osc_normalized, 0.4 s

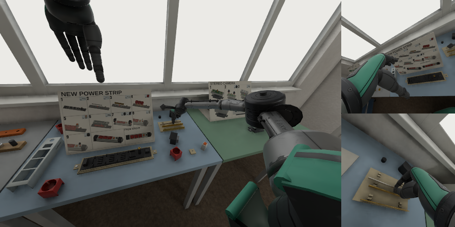R 623 -454 31, 2 0 -100, 89 -46 2, 0, tips 15 41 125, 17 53 125, 6 44 68, -10 40 60, -21 40 54. L 493 -74 424, 0 0 -100, -100 0 0, 96, tips 15 12 123, 21 -106 124, 4 -106 125, -13 -107 122, -28 -104 102. Base. Camera 145 -53 509, 66 -51 -55, -57 -82 9

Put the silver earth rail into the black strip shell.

[-0.422, 0.232, 0.224, -0.015, 0.000, 0.012, 1.00, 0.000, 0.000, 0.000, 0.000, 0.000, 0.000, 0.000, 0.000, -0.017, 0.001, 0.010, -0.008, 0.000, 0.000, 0.000, 0.000, 0.000, 0.000, 0.000, 0.000, 0.000, -1.00, 0.000, 0.000, 0.000, 0.000, 0.000, 0.000, 0.000, 0.000, 0.000, 0.000, 0.000, 0.000, 0.000, 0.000, 0.000, 0.000, 0.000, 0.000]
